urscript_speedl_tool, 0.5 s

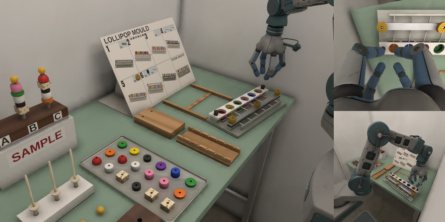R 414 468 1089, 0 100 0, -100 0 1, 36, tips 0 -28 158, 27 0 158, 0 27 157, -27 0 158. Base. Camera 1434, 2 52 85, 100 -4 0

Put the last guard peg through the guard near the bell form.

speedl(in_tool([0.118, 0.104, -0.068, 0.00, 0.00, 0.00]), a=5)
rq_move(9)
set_thumb([0.000, -0.121, -0.001])
set_index([0.119, 0.000, -0.001])
set_middle([0.000, 0.120, -0.001])
set_ring([-0.119, 0.000, -0.001])
set_base([0.000, 0.000, 0.000])
